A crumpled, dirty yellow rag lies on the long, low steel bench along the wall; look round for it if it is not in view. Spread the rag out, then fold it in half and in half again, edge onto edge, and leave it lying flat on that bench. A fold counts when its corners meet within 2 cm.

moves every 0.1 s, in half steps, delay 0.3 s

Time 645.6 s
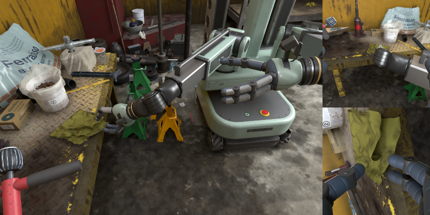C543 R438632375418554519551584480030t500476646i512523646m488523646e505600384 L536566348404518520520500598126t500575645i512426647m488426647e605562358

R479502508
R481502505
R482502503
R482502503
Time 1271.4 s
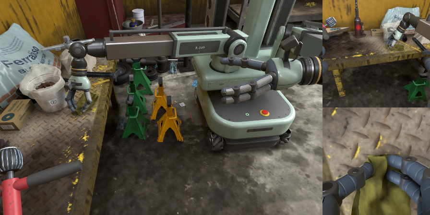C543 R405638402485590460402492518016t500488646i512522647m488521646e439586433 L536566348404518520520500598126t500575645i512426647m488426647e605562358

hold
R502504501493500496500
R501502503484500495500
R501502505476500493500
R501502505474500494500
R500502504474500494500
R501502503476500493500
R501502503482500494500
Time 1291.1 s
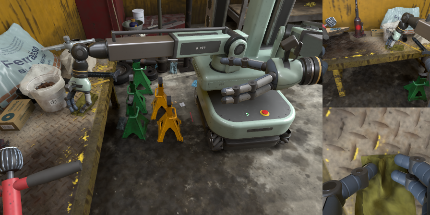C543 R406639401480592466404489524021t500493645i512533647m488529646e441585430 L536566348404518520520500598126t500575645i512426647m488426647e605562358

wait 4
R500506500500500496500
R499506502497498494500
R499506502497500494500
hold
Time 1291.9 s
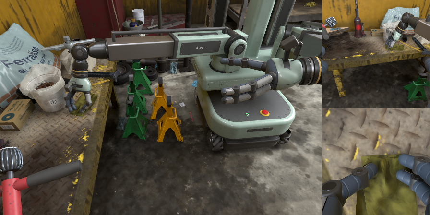C543 R406639401481592466404489524025t500493645i512537647m488535646e441585430 L536566348404518520520500598126t500575645i512426647m488426647e605562358

hold
hold
Ri500506500m500506501
Rm500511501
hold
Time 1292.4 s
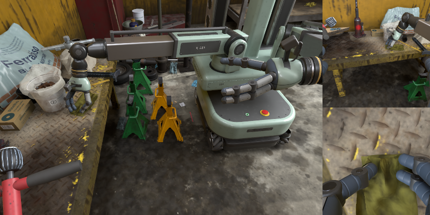C543 R405639401483592464403491524026t500493645i512537647m488535646e440585430 L536566348404518520520500598126t500575645i512426647m488426647e605562358

hold
hold
R500506500
hold
hold
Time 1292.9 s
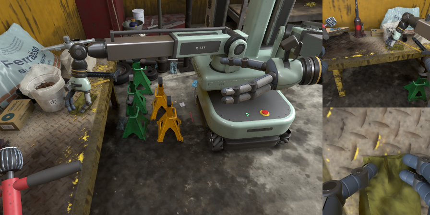C543 R406639401483592464403491524031t500493645i512543647m488540646e440586431 L536566348404518520520500598126t500575645i512426647m488426647e605562358

hold
R500508500
R500508500502500501500
hold
hold
R500508500
hold
hold
Rm500509500
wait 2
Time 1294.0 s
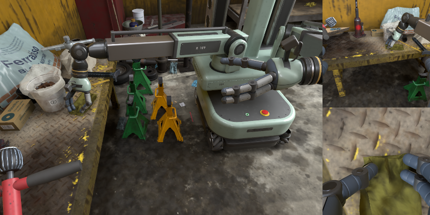C543 R406639401482592465404490524031t500494644i512543647m488540646e440586430 L536566348404518520520500598126t500575645i512426647m488426647e605562358

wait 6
R500504500
R500502500
R500498500
R502494501
R502492501
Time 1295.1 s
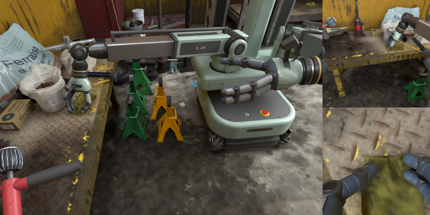C543 R406639401482592465403490524033t500494644i512543647m488545646e440586430 L536566348404518520520500598126t500575645i512426647m488426647e605562358

R502488501
R505480499
R508472498
R511468497
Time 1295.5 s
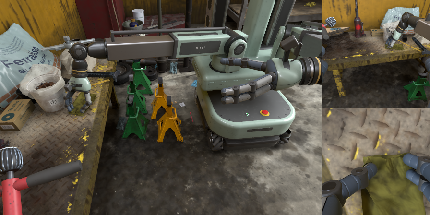C543 R406638401482592465403491524036t500492645i512543647m488549646e440585430 L536566348404518520520500598126t500575645i512426647m488426647e605562358

R511466497
R512466495
R512466495
R508476498
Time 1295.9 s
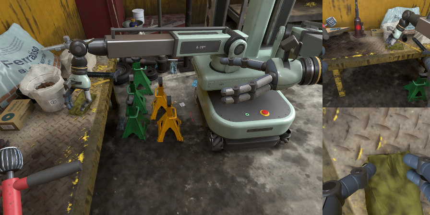C543 R407635401482592465403491524037t500491646i512543647m488549646e441582430 L536566348404518520520500598126t500575645i512426647m488426647e605562358

R505486499
hold
hold
hold
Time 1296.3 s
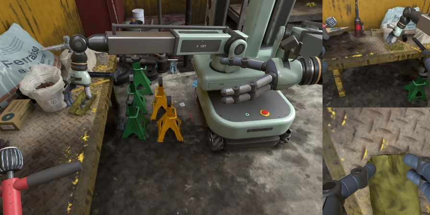C543 R408630401482592465403491524037t500491646i512543647m488549646e443578430 L536566348404518520520500598126t500575645i512426647m488426647e605562358

R502498520504498500500t500492500i500489500m500487501
R505500540507498500500
R504502556511498502500t500493500i500488499m500488500
R506502561512498503500i500487500m500488500
R506502561512498503500i500487500m500488500
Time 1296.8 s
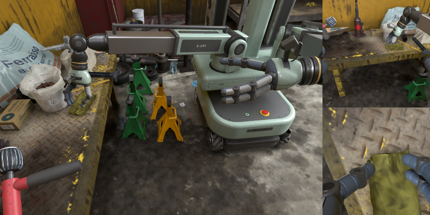C543 R409630402483592466403491524036t500488646i512539647m488544647e443578430 L536566348404518520520500598126t500575645i512426647m488426647e605562358

R506502561512498503500i500488500m500488500
R506502561512496503500i500494500m500487500
R506504561513498501500i500494500m500488500
R506504561513498501500t500505498i500496499m500497499
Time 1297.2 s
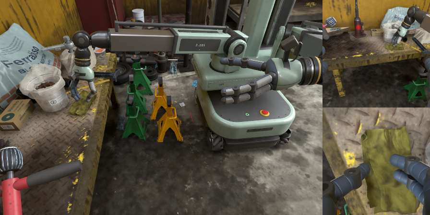C543 R409631412482594472403488522026t500483646i512524647m488529647e444578435 L536566348404518520520500598126t500575645i512426647m488426647e605562358

R506504557511498502500t500499500i500497500m500496500
R504500541508498502500t500499500
R503498523m500497500
hold
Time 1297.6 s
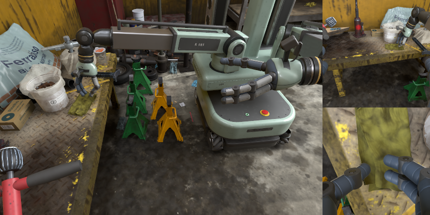C543 R410632423482596478403486520016t500485645i512517647m488519647e445578441 L536566348404518520520500598126t500575645i512426647m488426647e605562358

hold
hold
hold
R500506500503498502500
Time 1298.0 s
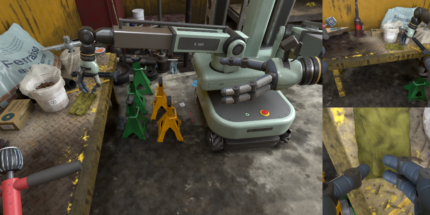C543 R410632427481596481403485519016t500483645i512516647m488516647e446578444 L536566348404518520520500598126t500575645i512426647m488426647e605562358

R498514499504498505500
R498522499505496507500
R498522499504496509500
R500518500
R500512500
R502510501500500500500
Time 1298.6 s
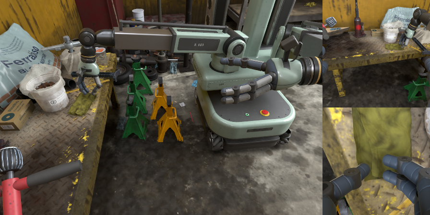C543 R410634427479596482403482517016t500483645i512516647m488516647e447580443 L536566348404518520520500598126t500575645i512426647m488426647e605562358

R500508500
R500506500
R500506500
hold
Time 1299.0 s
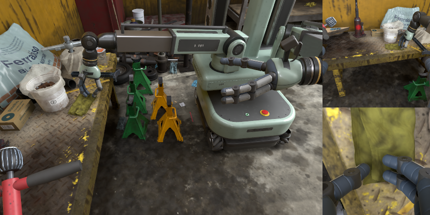C543 R410638427477596483403480516016t500483645i512516647m488516647e448583443 L536566348404518520520500598126t500575645i512426647m488426647e605562358

R502504501501500498500
Rt500498501
hold
R500502500500500500500t500497502
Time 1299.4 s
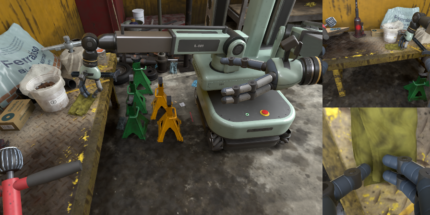C543 R410638427477596483403480516015t500484645i512516647m488516647e448583443 L536566348404518520520500598126t500575645i512426647m488426647e605562358

Rt500496502
R500502500505500503500
R501502498512500507500
R501502498517500507500t500495502
hold
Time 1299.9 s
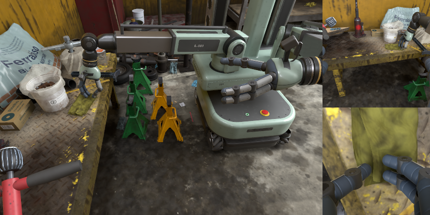C543 R410638427478596483403481516014t500485645i512516647m488516647e447583443 L536566348404518520520500598126t500575645i512426647m488426647e605562358

R500504500507502504500
Rt500494502
hold
hold
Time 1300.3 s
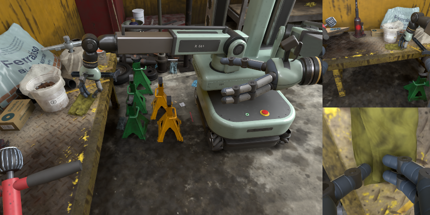C543 R410638427475596489404477514015t500484645i512516647m488516647e449583440 L536566348404518520520500598126t500575645i512426647m488426647e605562358

Ri500492500m500492500
hold
hold
hold
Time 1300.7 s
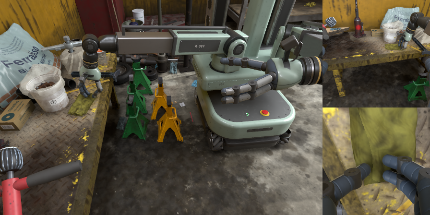C543 R410638427474596490404476515015t500484645i512516647m488516647e449583439 L536566348404518520520500598126t500575645i512426647m488426647e605562358

hold
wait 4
R501504498506500501500
R501504498509500501500
R501504498509500501500
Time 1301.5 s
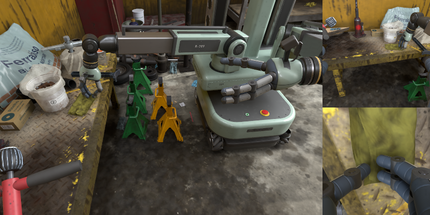C543 R410638427474596490404476515007t500484645i512508647m488508647e449583439 L536566348404518520520500598126t500575645i512426647m488426647e605562358

hold
hold
hold
Rm500492495
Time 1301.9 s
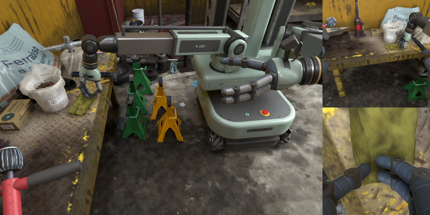C543 R410638427474596494404475514008t500484645i512508647m488508647e449583437 L536566348404518520520500598126t500575645i512426647m488426647e605562358

hold
hold
hold
hold
hold
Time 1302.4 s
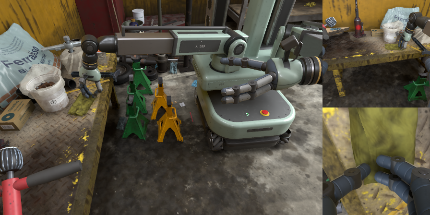C543 R410638426474596495404475514005t500484645i512508647m488503643e450583437 L536566348404518520520500598126t500575645i512426647m488426647e605562358

R502504501
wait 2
R502500501
R502496501
R502494501
R500490500
R500488500
R501484498
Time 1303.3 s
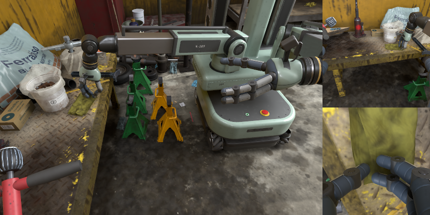C543 R410638427474596495404475514005t500483646i512508647m488501642e450583437 L536566348404518520520500598126t500575645i512426647m488426647e605562358

R503480499
R503474499
R502470501
R500468500500502500500
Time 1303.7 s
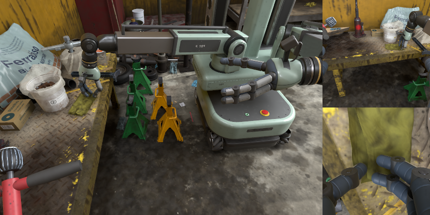C543 R410636427474596495404475514009t500479647i512508647m488501642e450581437 L536566348404518520520500598126t500575645i512426647m488426647e605562358

R503472499495514501500
R507478500488526505500
R510482499485536505500
R512482500484540507500
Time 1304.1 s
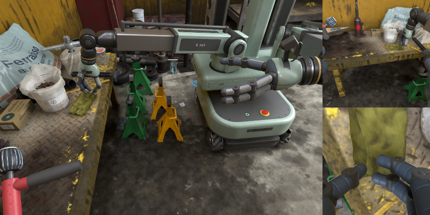C543 R410632427474596495404475515009t500479647i512508647m488501642e450578437 L536566348404518520520500598126t500575645i512426647m488426647e605562358

R512482500483540506500
R513482498482540508500
R510484499482540508500
R511484497482542508500
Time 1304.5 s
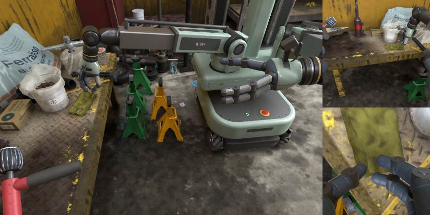C543 R411629426470595493410474535009t500479647i512508647m488501642e453576438 L536566348404518520520500598126t500575645i512426647m488426647e605562358

R513484498483542506500
R513484498483540506500
R512484500483540506500
R510484499483538506500
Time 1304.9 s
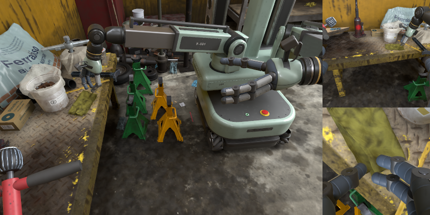C543 R413627426464593490422476558009t500479647i512508647m488501642e458575439 L536566348404518520520500598126t500575645i512426647m488426647e605562358

R508488498488528505500
R505492499
hold
hold
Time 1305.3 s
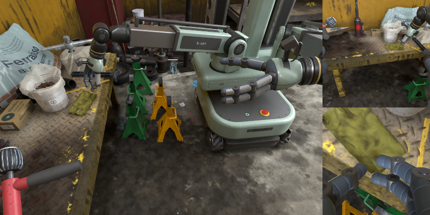C543 R414624426459590490439480576009t500479647i512508647m488501642e463575439 L536566348404518520520500598126t500575645i512426647m488426647e605562358

hold
Rt500506499i500506500m500514505
R500498496499502502500
R498502480502514504500
R495508465503526506500t500502499
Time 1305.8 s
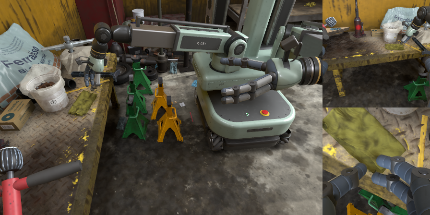C543 R415624426457590490442481579009t500479647i512509647m488501642e464575439 L536566348404518520520500598126t500575645i512426647m488426647e605562358

R494514455507534509500
R492518454507538509500
R493522457507538509500
R493522464507538509500
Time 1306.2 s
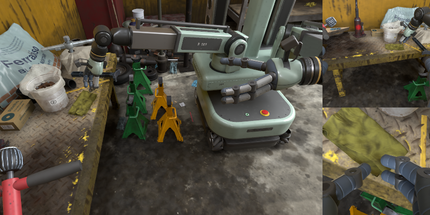C543 R414625422455589495450479584012t500485646i512514647m488514647e464575435 L536566348404518520520500598126t500575645i512426647m488426647e605562358

R497526473506538510500
R499528478506538510500
R501528487505530507500
R500528493504520505500
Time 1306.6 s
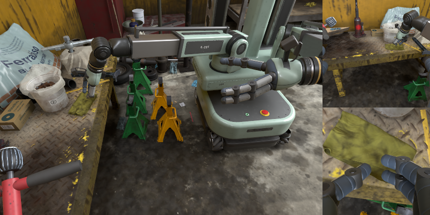C543 R412629416451587509470474592013t500485645i512514647m488514647e465580422 L536566348404518520520500598126t500575645i512426647m488426647e605562358

R502524497
R501520498
R502518501
R502514501
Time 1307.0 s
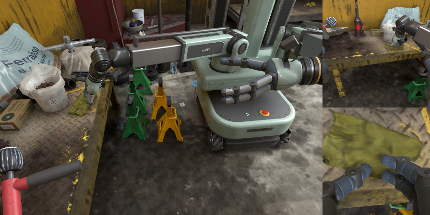C543 R412634414450585519487470595013t500485645i512514647m488514647e465585414 L536566348404518520520500598126t500575645i512426647m488426647e605562358

R502512501
R500508500
R500506500
hold
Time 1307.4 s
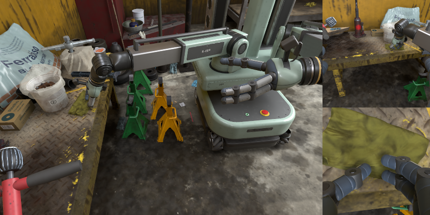C543 R412638414450584520488470595013t500485645i512514647m488514647e465588414 L536566348404518520520500598126t500575645i512426647m488426647e605562358

hold
Rt500498501
hold
Rt500497502
R501502503497504501500t500484502i500512500m500512500
R501502505493508500500t500472501i500520500m500520500
R502502508489512503500t500469500m500518500
R502504508487512502500t500470500
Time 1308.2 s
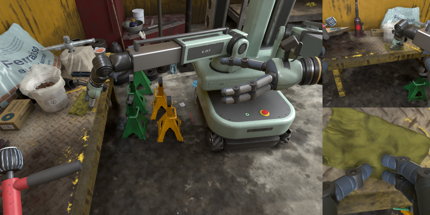C543 R412638414450584520488470595011t500486645i512514647m488514647e465589414 L536566348404518520520500598126t500575645i512426647m488426647e605562358

R503506506489512503500t500475500
R503508506492512502500t500480500
R503508506492510502500
R503508506493508500500
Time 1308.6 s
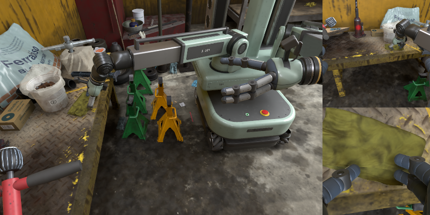C543 R412637415450585518493476597048t500468644i512533647m488533647e465589416 L536566348404518520520500598126t500575645i512426647m488426647e605562358

R503508506495508501500t500490502
R503506506497506501500t500493502
R501506505497506501500t500496501i500497499m500497499
R500508507497506501500t500513500i500489498m500489498
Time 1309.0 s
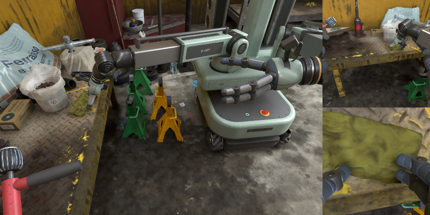C543 R413638417449585516500482598060t500457643i512534647m488534647e466589418 L536566348404518520520500598126t500575645i512426647m488426647e605562358

R499506509497506501500t500526497i500482496m500482496
R500506512499506502500t500532494i500480495m500480495
R501504510500504500500t500501501i500509501m500509501
R502498504m500515503
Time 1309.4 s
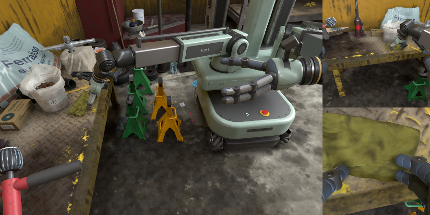C543 R413638418449585514503485599058t500455645i512531646m488531646e467589420 L536566348404518520520500598126t500575645i512426647m488426647e605562358

hold
R501498498500500500500t500489502i500507501
R501500498t500491502
Rt500491501
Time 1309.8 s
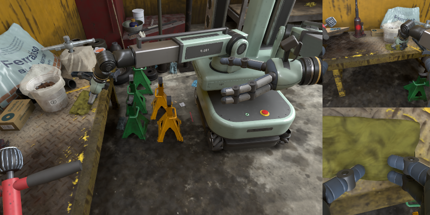C543 R413639419449585515506486599036t500474644i512527645m488527645e467589421 L536566348404518520520500598126t500575645i512426647m488426647e604562358

R501502498t500491501
Rt500492501
Rt500493501
hold
R501500498
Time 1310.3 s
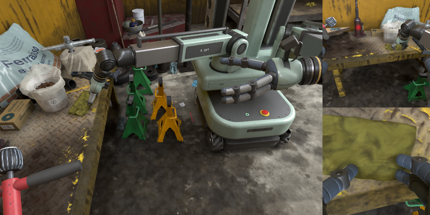C543 R413638419449585515506487599051t500466645i512534646m488533646e467589421 L536566348404518520520500598126t500575645i512426647m488426647e605562358

R501496498
R501492498t500494501
R501490498t500495501
R501484498
R501478498t500503500
R501474498t500505499
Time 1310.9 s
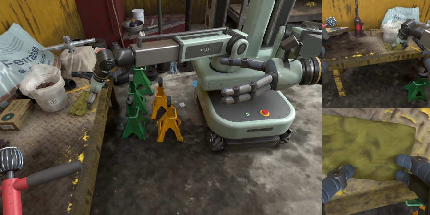C543 R413638419449585515506486599056t500460646i512534646m488533646e467589421 L536566348404518520520500598126t500575645i512426647m488426647e605562358

R501474498t500505499
R500480500
R502486501t500502500
hold
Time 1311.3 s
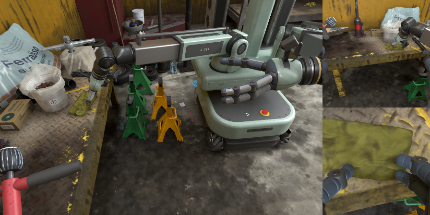C543 R413635419449585515506486599054t500462646i512534646m488533646e467586421 L536566348404518520520500598126t500575645i512426647m488426647e605562358

hold
hold
R507488495501500503500t500498500i500503500m500503500
R515476490500500504500t500486500i500515500m500515500
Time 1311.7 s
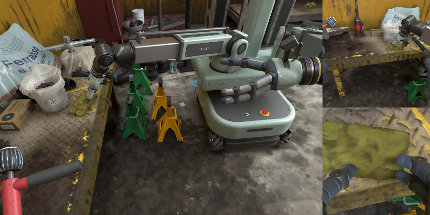C543 R413633419449585515506486599051t500465645i512534646m488533646e467584421 L536566348404518520520500598126t500575645i512426647m488426647e605562358

R525462485500500507500t500474500i500526500m500526500
R532454481502500508500t500466500i500534500m500535500
R537450480502500508500t500474500i500528499m500528499
R538448478501500510500t500486500i500517499m500517499
R538448478501500510500t500494500
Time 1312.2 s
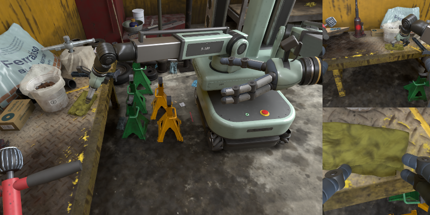C543 R415630418448584515506486599076t500453646i512546647m488546647e469583420 L536566348404518520520500598126t500575645i512426647m488426647e605562358

R536450477503500511500t500495499
R534452478502500508500t500497499
R531458483502500508500
R525464485500500507500
